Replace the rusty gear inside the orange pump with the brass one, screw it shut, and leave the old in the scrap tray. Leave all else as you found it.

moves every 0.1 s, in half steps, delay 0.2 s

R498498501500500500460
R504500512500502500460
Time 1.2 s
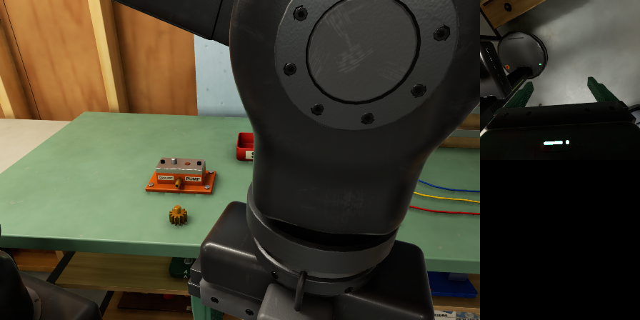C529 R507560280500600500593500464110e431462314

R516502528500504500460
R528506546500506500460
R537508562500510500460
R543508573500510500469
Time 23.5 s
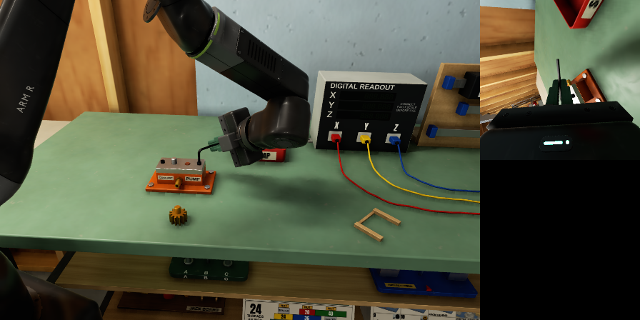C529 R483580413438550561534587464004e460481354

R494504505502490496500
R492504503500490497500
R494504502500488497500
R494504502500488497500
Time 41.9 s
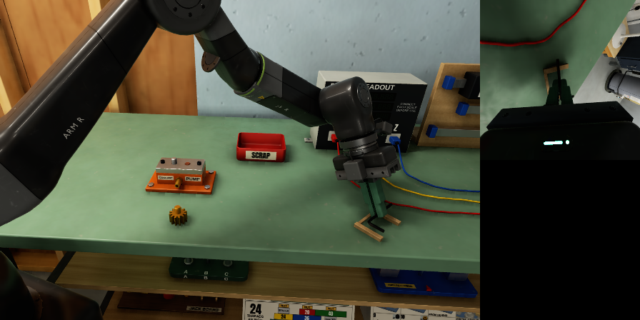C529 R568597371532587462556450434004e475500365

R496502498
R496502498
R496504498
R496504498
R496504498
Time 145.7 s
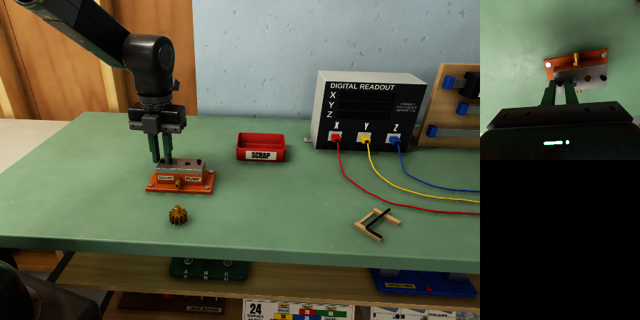C529 R455588406499600499596501474017e416464354

R499498498500548500500
hold
hold
R500500500501500502500
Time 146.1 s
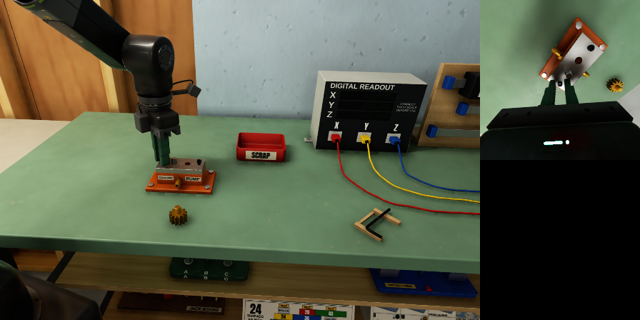C529 R455588406499600500560500420017e416464353

hold
hold
hold
R499498498499500498497
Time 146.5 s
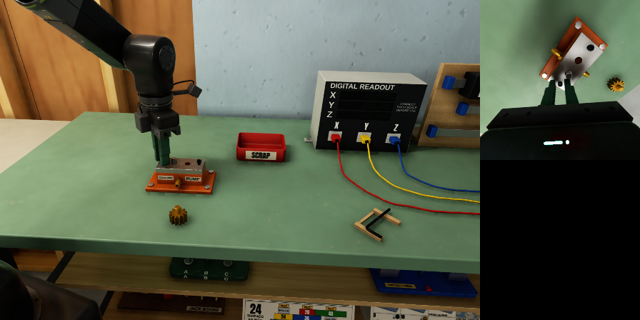C529 R455588406498600500560501420017e416464354

hold
hold
R499500498501500502497
hold
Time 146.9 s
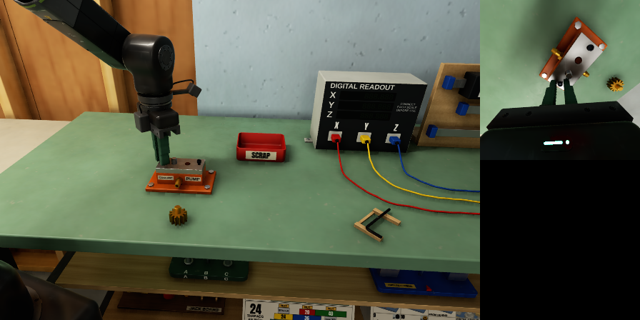C529 R455588406499600500560500420014e416464354

R500500497502500499497
hold
hold
R499498498
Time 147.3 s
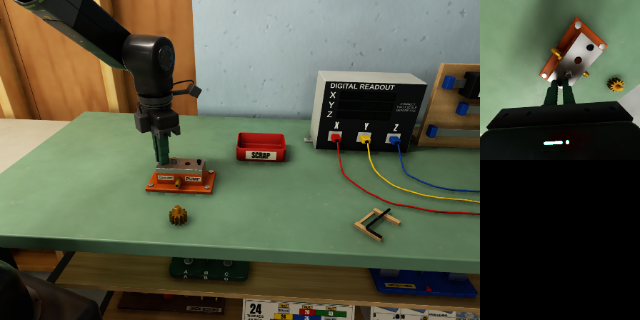C529 R455588406499600501560501420009e416464353

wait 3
R499498498500480500500
R499498498500436500500
R499498498500402500500
R499498498500390500500
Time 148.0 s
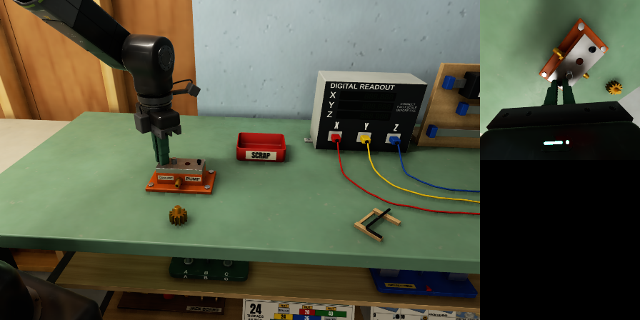C529 R455588406499600500569501428009e416464353

R500498500500390500500
R500498500500390500500
R500498500500390500500
R499498498502390499500
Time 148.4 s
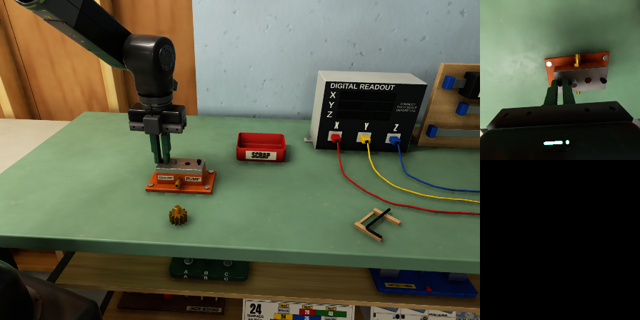C529 R455588406499600499600501502009e416464354

R499498498502390499500
R499498498500390500500
R499498498500390500500
R499498498500390500500
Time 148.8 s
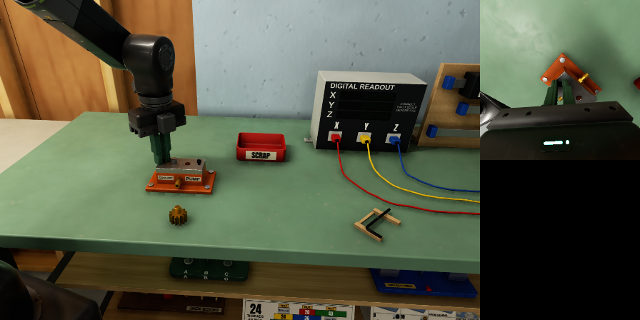C529 R456588406500600499566501575009e416464354

R499498498500390500500
R499498498501390502500
R499498498503390500500
R499498498502410499500
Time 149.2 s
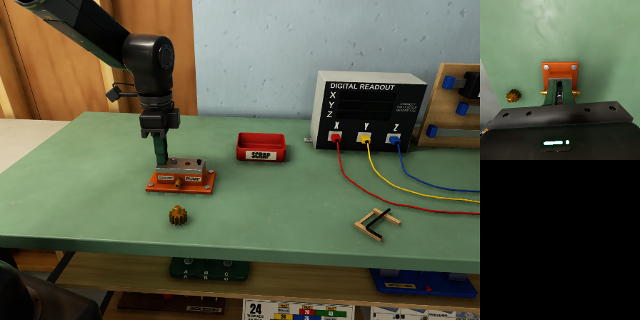C529 R456588407500600499488501599009e416464354

R499498498500454500500
R499498498500488500500
hold
hold
